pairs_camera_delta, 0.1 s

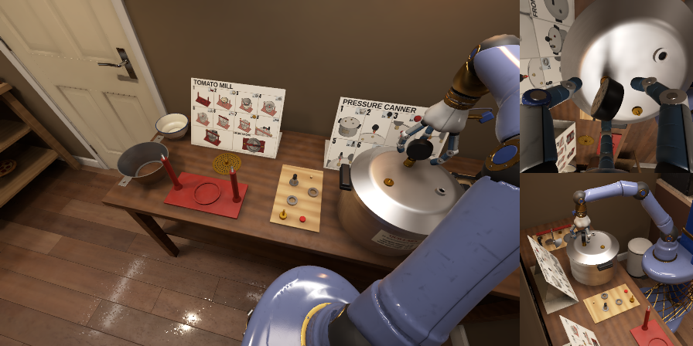R 457 -68 615, 0 63 77, -57 64 -52, 81, tips 0 -48 147, 42 24 147, -42 24 147. Base. Camera 735, 0 -63 -78

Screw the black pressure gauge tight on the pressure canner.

position x=+0 y=+0 z=+0 rotation rx=+0.0 ry=+0.1 rz=+0.1 grip=-8 thumb thumb_x=+0 thumb_y=+5 thumb_z=+0 index index_x=-4 index_y=-3 index_z=+0 middle middle_x=+4 middle_y=-2 middle_z=+0 | base forward=+0 left=+0 turn_left=+0.0
